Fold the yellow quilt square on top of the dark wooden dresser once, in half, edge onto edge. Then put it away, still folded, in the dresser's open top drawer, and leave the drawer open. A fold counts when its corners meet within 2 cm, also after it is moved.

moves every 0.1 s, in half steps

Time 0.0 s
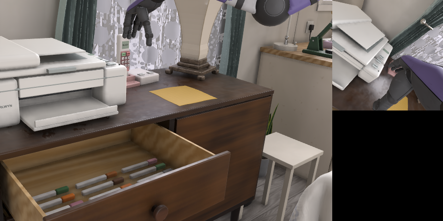C520 R480544516500600500436500577093t515490622i521603619m504605623r487605619l472601598e562511470

Rt500501500i500499500m500499500r500499500
R514512509t500509500i500492502m500491500r500491500l500494503
R537532520502500500500t500512500i500490503m500488500r500488500l500492504
R561552533t500511500m500488500r500489500l500492504
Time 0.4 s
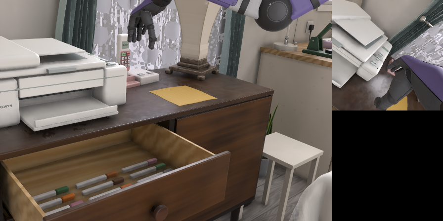C520 R485547518500600501436499577081t515500622i521596621m504596623r488596620l472595602e564514471

R572562539504502500500t500511500i500492502m500488500r500490500l501494503
R578566545506502498500t500511500i500490501m500489500r500489500l501493503
R580570543506502498500t500509500i500490501m500495500l501492503
R580568545506502498500i500494500m500496500r500497500l500496501
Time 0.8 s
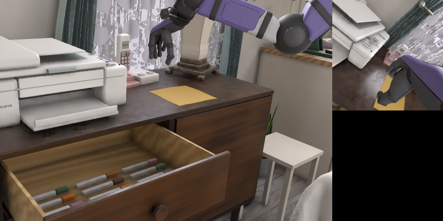C520 R500561527501600504437497577059t515511622i521584623m504585623r488584620l473587605e578528473

R580568543504502498500t500499500i500497500r500498500l500496501
R578568543504502498500t500498500
R580566545504502498500t500501500
R584560548506502498500i500498500m500498500
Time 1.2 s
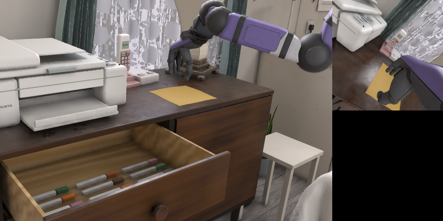C520 R516574537502600507438496578057t515511622i521582623m504583623r488583620l472584606e595539474

R586552548t500507499i500496500m500497499
R580542543t500501500i500501500m500499500
R568532539i500502500m500501500
R543518526i500502500
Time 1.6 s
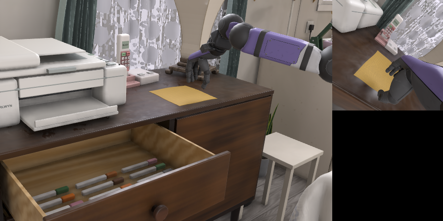C520 R531582545503600508438495578054t515513622i521582623m504582623r488583620l472584606e610545474

R520508511
hold
hold
hold
R498524506494500496500t500505500i500495500m500495500r500495500
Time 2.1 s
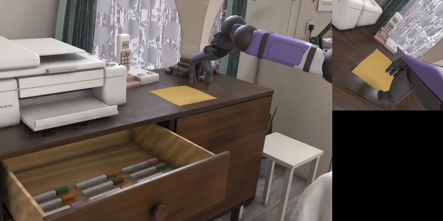C520 R532582546503600508438495578055t515513622i521582623m504582623r488583620l472584606e612545474

R498548512486500491500t500505499i500497500m500499500l500496501
R497560514482500489500t500503500i500497500m500497500r500498500l500502500
R498556510484500489500t500501500r500499500l500497501
R498544506490500494500t500505499i500497500m500498500
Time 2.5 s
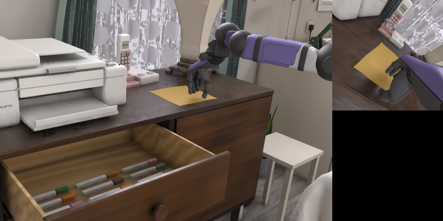C520 R532593548509600499438507578048t515517622i521579623m504579623r488579620l472584606e609544478

R498530504t500498500i500499500m500499500l500496501
Rt500502500i500497500m500498500
R504512496t500504500i500497500m500497500r500493500l500493501
Rt500500501i500503500m500501500r500499500l501500500
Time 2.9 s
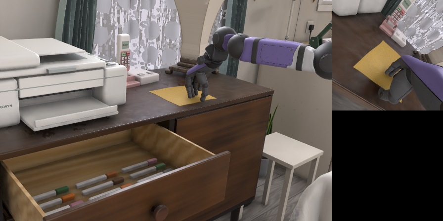C520 R531595549509600498438508578042t515519622i521575623m504577623r488577620l472578607e609543479

Rt500498500m500501500l500501500
Ri501505500
R508510492
R512508489
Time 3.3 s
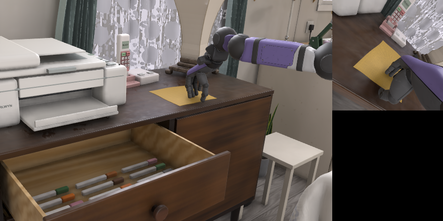C520 R531595549509600498438507578044t515518622i521576623m504577623r488577620l472579607e609544478

R517508481498498498500i501504500
R521508475
R525510471502498500500
R527512467510498506500
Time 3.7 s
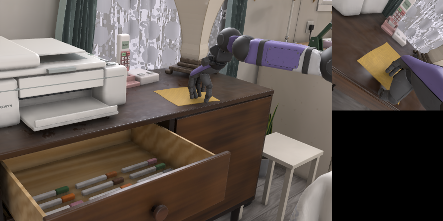C520 R534595545509600499437506578048t515517622i521581623m504579623r488578620l472579607e613545475

R527516469517498513500i500498501
R523518477523496519500i500497501
R517520485527498521500t500502500r500496500l500496501
R515522487529500523500t500507499i500492500m500498500
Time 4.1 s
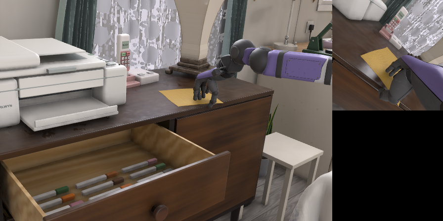C520 R537597542496599515436486576049t515517622i522583623m504579623r488577620l472579607e626549467

R511520486529500523500t500504500i499495500m500495500r500497500l500497500
R510518488525500521500t500499500i500502500m500499500r500502500l500502500
R510514488521500517500t500504500i499500500m500498500r500502500
R510510488516500511500t501506499i500498500m500497499l500502500
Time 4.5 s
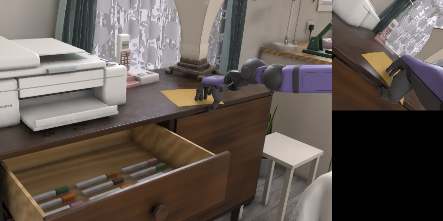C520 R538599541481593532440463571046t515520622i521584623m504579623r488576620l472577607e635549462

R510508490512500508500i500498500
R508506492512500508500t500501501i500500499m500499500r500495500l500497500
R510506490514500511500t499501501i500493500m500501500r500494500l500495501
R510504488515500513500t499501501i500490500r500494500
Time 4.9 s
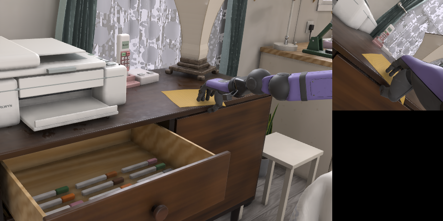C520 R540600539475588540443453568040t515525622i521581623m504579623r488572620l472575607e638550460

R508504490517500515500t500503500i500488500r500493499l500492500
R508504490521500517500t500504500i500491500r500493500l501496500
R508506490523500519500i500489500r500494500l501491500
R510506490527500521500t500503500i500498500r500495500l500495500
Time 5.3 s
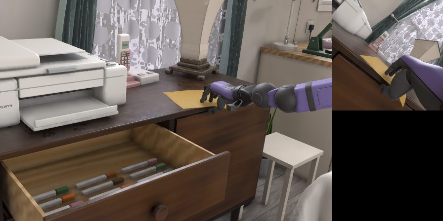C520 R541600538465578551450438560032t515529622i521572624m504579623r488565620l473568608e641549459

R508502490525500519500t500504500i500500499r500494500
R508494490517500515500t500504500i500501499l500496500
R504486494512500508500t500504500r500494499l500495500
R504484498508500506500t500504500
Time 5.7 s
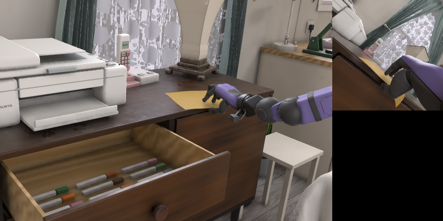C520 R542598537457567561457426551028t515533622i521571623m504579623r487559620l472562608e642549459

R500486500t500504500
R500488500498500498500i500501500r500499500
R498492502t500503500i500502500
Rt500502499i500499500m500499500r500513500l500513500
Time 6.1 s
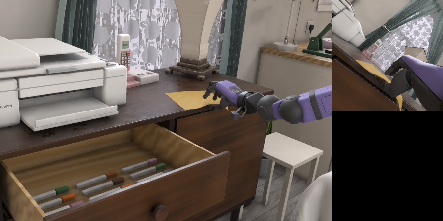C520 R542596537457567561457426551024t515537622i521572623m504579623r487557619l472559608e643549458

Rt500502500m500497500r500503500l500503500
Ri500497500m500495500r500497500l500497500
Ri500497500r500495500
Ri500497500m500496500r500495500
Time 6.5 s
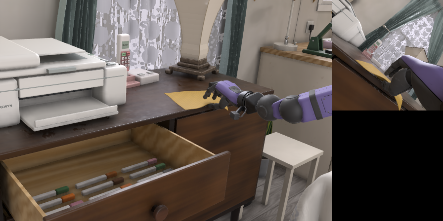C520 R542596537457567561457426551019t516538622i521570623m504575623r487559620l472560608e643549458

Ri500497500m500496500r500498500
Ri500497500m500496500
Ri500497500m500496500
Ri500497500m500496500
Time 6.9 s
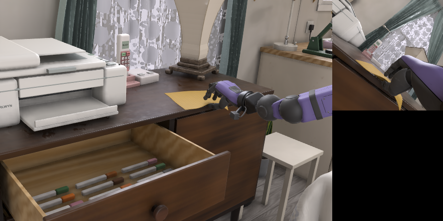C520 R542596537457567561457426551015t516539622i521566623m504570623r487557620l472559608e643549458

Ri500497500m500496500
Ri500496500m500496500
Ri500496500m500496500
Ri500496499m500496500
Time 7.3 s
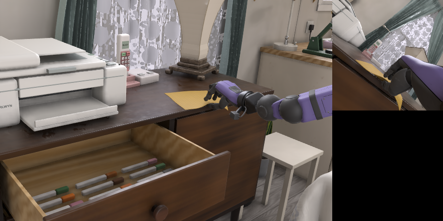C520 R542596537457567561457426551010t516539622i521562623m504565623r487557620l472559608e643549458

Ri500496499m500496500
Ri500498500m500496500
Ri500501500m500496500
Ri500501500m500496500
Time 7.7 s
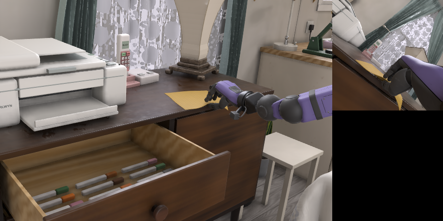C520 R542596537457567561457426551006t516539622i521559622m504560623r487557620l472559608e643549458

Ri500498499m500497500
Rt500505499i500498500m500501500r500498500l501498500
Rt499500500i500503501m500499500r501500500l501500500
Ri500502501
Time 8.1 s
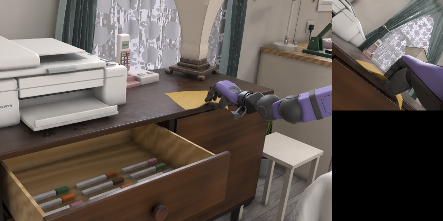C520 R542596537457567561457426551003t515541622i521559622m504559623r487556620l473558608e643549458

Ri500499500r500501500
Rt500503499i500499500r499498500l500498500
Rt501509497i500497499m500499499
Rr500497500
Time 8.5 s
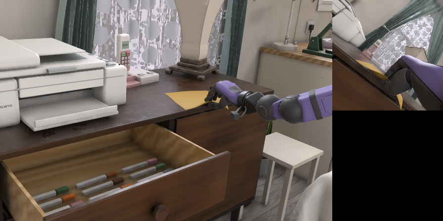C520 R542596537457567561457426551000t515542621i521559622m504557622r487555620l473557607e643549458

Rt501505498
hold
Rt501505499i500498500
hold
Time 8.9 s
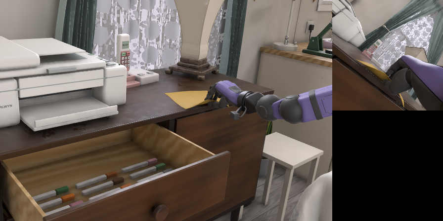C520 R542596537457567561457426551000t515543621i521559622m504557622r488554620l473556607e643549458

hold
R500498500496500498500t501505498i500497499l500499500
R498494506486504493500t500503499r500499500
R496490510475506487500t500502499i500498500m500498500
